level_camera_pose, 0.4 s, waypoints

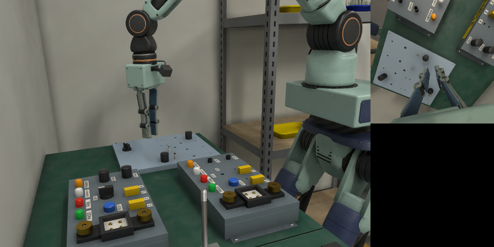R -107 251 824, 1 100 0, -48 0 -87, 20. Base. Camera 348, -1 28 96, 100 3 0
R473563456501600500452500413020 B500500500

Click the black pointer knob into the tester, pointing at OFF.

R451572480500600500426500433020
